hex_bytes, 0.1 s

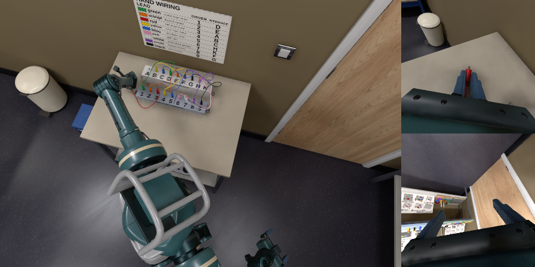R 379 1245 -45, 63 71 33, -47 0 88, 110. L -410 1324 843, -42 71 57, 81 0 59, 13. Base. Camera 1344, 3 93 35, 100 -3 0

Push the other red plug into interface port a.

80080080080080080000087980C7657CD7FF77DFFF800800800
